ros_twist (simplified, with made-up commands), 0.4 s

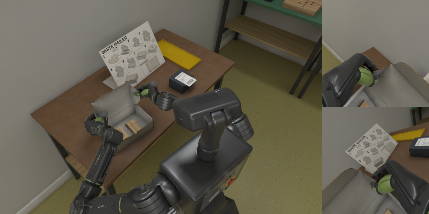R 582 -115 1047, 73 55 -40, 56 -82 -10, 7, tips 15 34 124, 21 56 126, 3 55 125, -12 53 122, -28 52 109. L 583 129 1046, 73 -55 -40, -57 -82 9, 7, tips 15 -35 125, 20 -57 127, 4 -57 124, -13 -55 122, -27 -56 109. Base. Camera -193 379 1984, 49 -42 -76, -65 -76 0

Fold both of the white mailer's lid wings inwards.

right_twist: {linear: {x: -0.002, y: 0.036, z: -0.001}, angular: {x: -0.01, y: -0.01, z: -0.07}}
right_gripper: {position: 0.014}
right_thumb: {thumb_x: 0.000, thumb_y: 0.000, thumb_z: 0.000}
right_index: {index_x: 0.000, index_y: 0.018, index_z: 0.000}
right_middle: {middle_x: 0.001, middle_y: 0.018, middle_z: 0.001}
right_ring: {ring_x: 0.000, ring_y: 0.017, ring_z: 0.000}
right_little: {little_x: 0.004, little_y: 0.021, little_z: 0.000}
left_twist: {linear: {x: -0.001, y: -0.036, z: 0.001}, angular: {x: 0.00, y: 0.00, z: 0.09}}
left_gripper: {position: 0.016}
left_thumb: {thumb_x: 0.000, thumb_y: 0.001, thumb_z: 0.000}
left_index: {index_x: 0.002, index_y: -0.016, index_z: -0.005}
left_middle: {middle_x: 0.000, middle_y: -0.011, middle_z: 0.003}
left_ring: {ring_x: 0.000, ring_y: -0.014, ring_z: 0.000}
left_little: {little_x: 0.000, little_y: -0.012, little_z: 0.000}
cmd_vel: {linear: {x: 0.000, y: 0.000}, angular: {z: 0.000}}
